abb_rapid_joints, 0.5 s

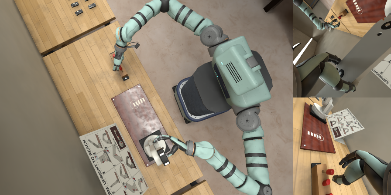R joints 69 78 -42 92 118 -64 -5, 618 -287 917, 13 5 -99, 66 74 13, 34, tips 13 16 105, 17 63 106, 3 63 106. L joints 78 96 -47 135 27 -38 8, 566 205 1113, 99 14 0, -14 99 0, 66, tips 13 0 104, 18 -79 106, 4 -79 105. Torso joints 141. Base. Camera 591 94 2055, -5 -14 -99, -94 34 0
T_ROB_R: MoveAbsJ [68.8,78.2,-42.0,92.1,118.2,-64.0,-5.5], vmax, fine, tool0;
T_ROB_R: g_MoveTo 33.6;
T_ROB_R: Set_thumb [12.6,16.4,104.6];
T_ROB_R: Set_index [17.3,62.5,105.7];
T_ROB_R: Set_middle [3.0,62.6,105.7];
T_ROB_L: MoveAbsJ [78.1,96.0,-47.0,135.5,27.3,-37.8,8.3], vmax, fine, tool0;
T_ROB_L: g_MoveTo 66.0;
T_ROB_L: Set_thumb [13.1,-0.4,104.3];
T_ROB_L: Set_index [17.8,-79.0,105.5];
T_ROB_L: Set_middle [3.5,-79.1,105.4];
Set_torso [140.9];
Set_base [0.0,0.0,0.0];

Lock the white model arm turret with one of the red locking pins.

T_ROB_R: MoveAbsJ [67.0,76.4,-40.5,86.9,126.3,-65.9,-9.6], vmax, fine, tool0;
T_ROB_R: Set_thumb [12.8,16.9,104.8];
T_ROB_R: Set_index [18.0,62.9,105.7];
T_ROB_R: Set_middle [3.0,61.7,105.7];
T_ROB_L: MoveAbsJ [78.4,95.8,-47.0,135.6,27.6,-38.3,8.3], vmax, fine, tool0;
T_ROB_L: g_MoveTo 51.0;
T_ROB_L: Set_thumb [13.2,-37.3,98.6];
T_ROB_L: Set_index [16.8,-56.0,104.6];
T_ROB_L: Set_middle [3.4,-67.2,104.5];
Set_base [0.0,0.2,0.0];
